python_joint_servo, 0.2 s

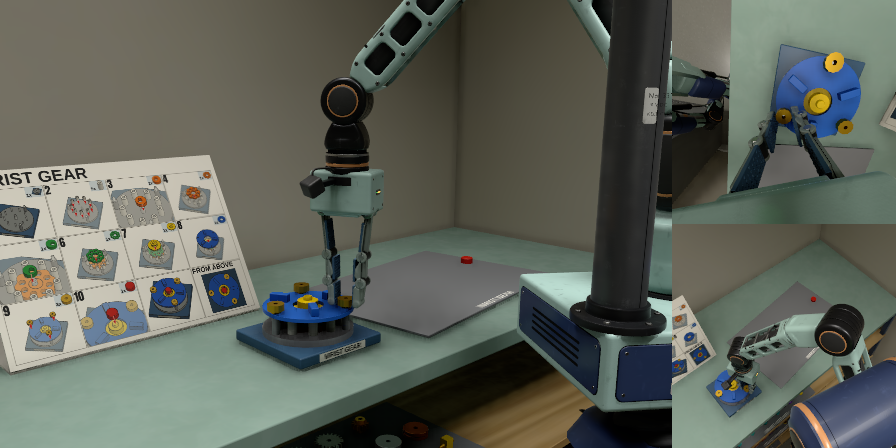R joints -32 28 27 114 -18 42 -81, 285 355 89, -1 0 -100, 48 87 0, 25. Torso joints 381. Base. Camera -691 492 386, 97 -12 -19, -12 -99 0
arm.servo_j([-0.555, 0.492, 0.468, 1.995, -0.314, 0.727, -1.422])
arm.gripper.move(0.025)
torso.move(0.381)
base.move(0.000, 0.000, 0.000)

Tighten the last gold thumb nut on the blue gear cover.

arm.servo_j([-0.654, 0.478, 0.354, 1.988, -0.241, 0.721, -1.134])
arm.gripper.move(0.020)
